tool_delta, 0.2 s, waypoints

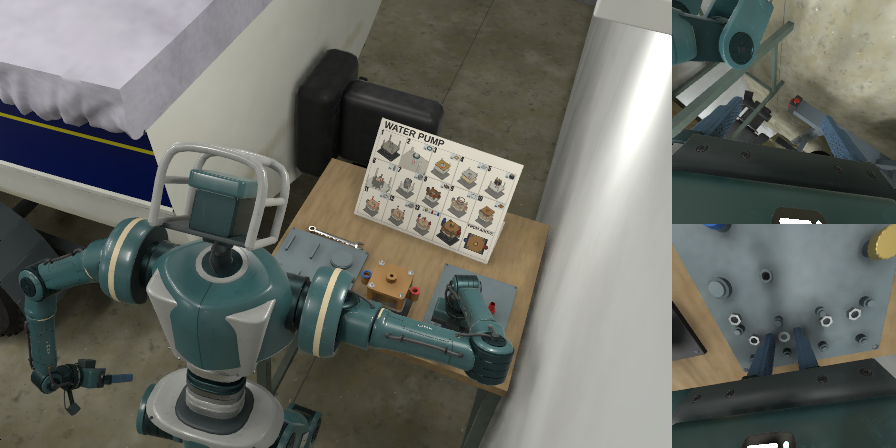R 377 1462 1004, 0 100 0, 93 0 -37, 27. L -522 1726 1025, 61 64 46, -79 46 41, 110. Base. Camera 2283, 4 72 69, 100 -6 0

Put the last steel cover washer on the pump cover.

R501500500500500500497 L500500500
